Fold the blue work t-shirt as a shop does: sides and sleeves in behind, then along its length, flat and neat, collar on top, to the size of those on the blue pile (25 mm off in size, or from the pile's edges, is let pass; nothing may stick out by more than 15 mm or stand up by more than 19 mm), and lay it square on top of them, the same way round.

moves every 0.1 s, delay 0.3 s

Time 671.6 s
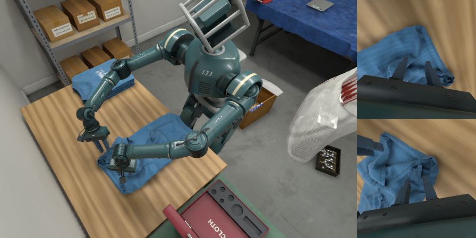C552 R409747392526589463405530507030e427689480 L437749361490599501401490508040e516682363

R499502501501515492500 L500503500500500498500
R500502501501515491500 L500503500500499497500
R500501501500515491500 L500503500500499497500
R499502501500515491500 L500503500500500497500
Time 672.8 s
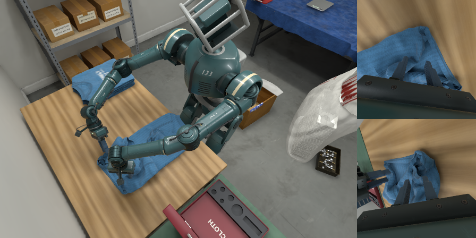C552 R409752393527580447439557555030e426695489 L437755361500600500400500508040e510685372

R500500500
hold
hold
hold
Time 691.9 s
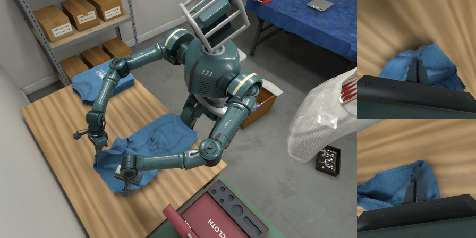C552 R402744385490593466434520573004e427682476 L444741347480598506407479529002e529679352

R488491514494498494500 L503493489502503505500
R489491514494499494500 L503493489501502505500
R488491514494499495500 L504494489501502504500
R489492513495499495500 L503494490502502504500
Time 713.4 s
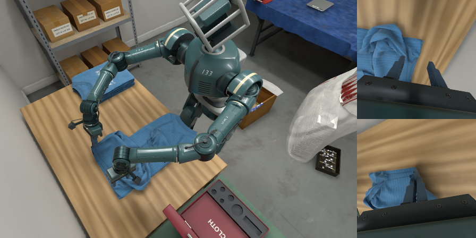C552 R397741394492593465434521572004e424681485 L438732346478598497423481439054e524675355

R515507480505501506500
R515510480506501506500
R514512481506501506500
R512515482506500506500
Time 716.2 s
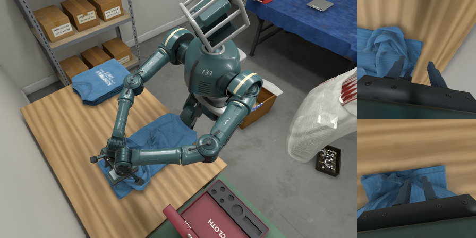C552 R414753371465593492433481572028e447684447 L440730345478598500425483436054e526675353

R495494507502483499500
R496493507501482499500
R496493507501482499500
R496494508501482499500
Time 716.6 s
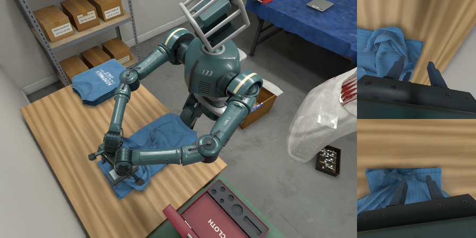C552 R414748372469594489424482562049e442680451 L440730345478598500425483436054e526675353

R496494508502482499500
R496494508502482499500
R495493507501482499500
R495493508501483499500
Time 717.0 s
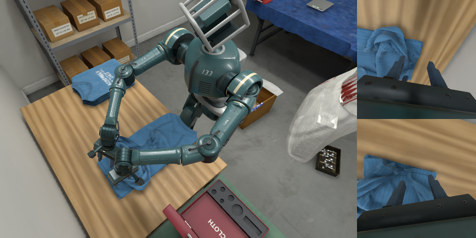C552 R412745375474595483410482539054e436679458 L440730345478598500425483436054e526675353

R496494508502483499500
R496494508502482499500
R496494508502482499500
R496494508501482499500
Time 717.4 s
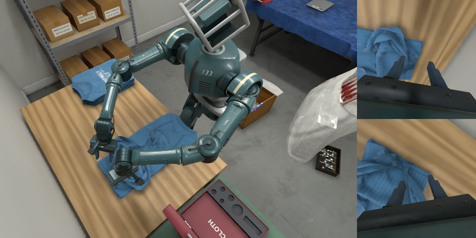C552 R410742379480596479402483513054e432677464 L440730345478598500425483436054e526675353

R496494508501482499500
R496494508502482499500
R496494509502483499500
R496493509502483499500
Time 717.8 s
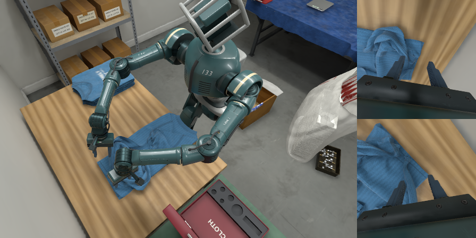C552 R409739382488597477402485486054e430677468 L440730345478598500425483436054e526675353

R496493509502482499500
R496494508501482499500
R496494508501482499500
R496494508502483499500
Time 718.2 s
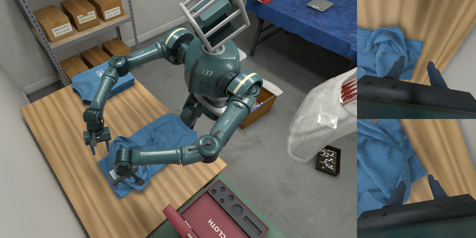C552 R407737386496597477409487461054e428676471 L440730345478598500425483436054e526675353

R498496505501490500500
R499499502500497500500
hold
hold
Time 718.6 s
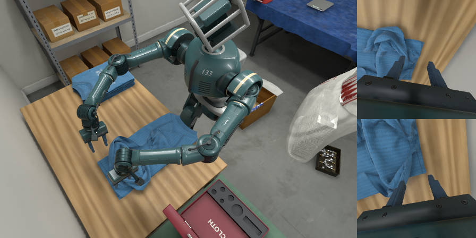C552 R405734390503598479422489438054e428675472 L440730345478598500425483436054e526675353

L497503502497507499482
L494506504495515499500
L493508506494518498500
L494508505494517498500
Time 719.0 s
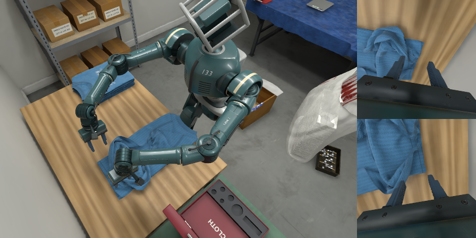C552 R405734390504598480424489436054e427675472 L440730345478598500425483436054e526675353

L494507505494517498500
L493507505494517498500
L493508505494517498500
L493508505494517498500
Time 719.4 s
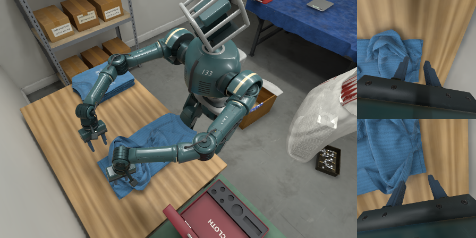C552 R405734390504598480424489436054e427675472 L437733347480598497412481457036e522675356

L493507505494517498500
L493507505494517498500
L493507506495517498500
L494507505495517498500
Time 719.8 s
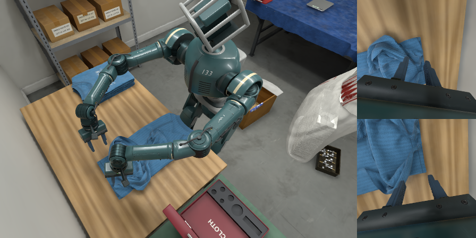C552 R405734390504598480424489436054e427675472 L434736349482598493403481483036e518676360

L493507505494517498500
L493507505494517498500
L493507505494517499500
L493507504494517499500
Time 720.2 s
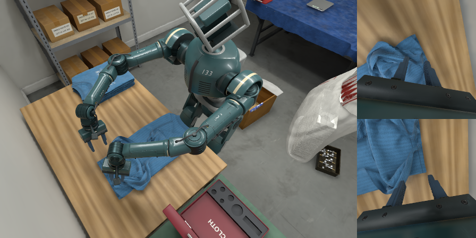C552 R405734390504598480424489436054e427675472 L431739352482598490402483510036e515677364

L493507505494517498500
L493507505494517498500
L493507506494517498500
L493508505494517498500
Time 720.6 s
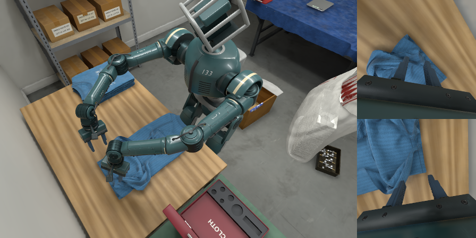C552 R405734390504598480424489436054e427675472 L428742354481597485408488537036e512678367

L492508505494517498500
L492508505495516498500
L494511503496512499500
L495515501498507501500
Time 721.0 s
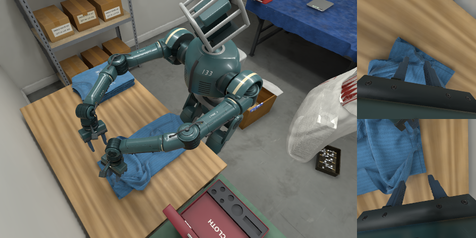C552 R405734390504598480424489436054e427675472 L425746356480596482420495560036e509680371

L495517501499505501500
L495516501499504501500
L497510500
hold
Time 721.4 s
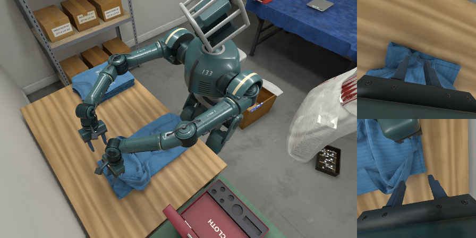C552 R405734390504598480424489436054e427675472 L422750357478595480432500574036e507683375

hold
L500500500
L500501500
L500504500
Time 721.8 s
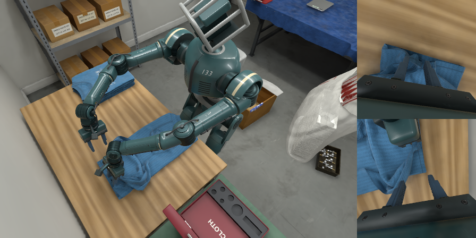C552 R405734390504598480424489436054e427675472 L421755357476595480435500576036e506685378

L500507500
L500509501
L499509501501501500500
L499508500
L500508499500500500500
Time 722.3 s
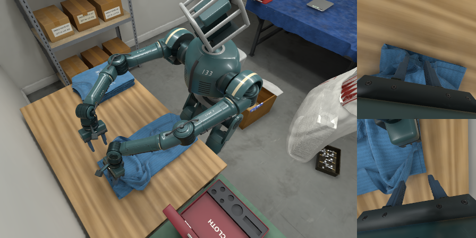C552 R405734390504598480424489436054e427675472 L421756357476595480435500576036e506686379

hold
hold
L500500500
hold
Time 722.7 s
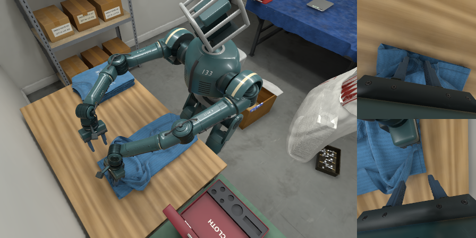C552 R405734390504598480424489436054e427675472 L421760357476595481436499577036e505688382

L500501500500500500497
hold
L501501500
L501501500499499500497
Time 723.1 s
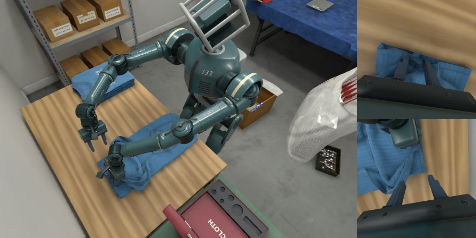C552 R405734390504598480424489436054e427675472 L421760358476595480436500577035e505689382

L500501499
hold
hold
hold
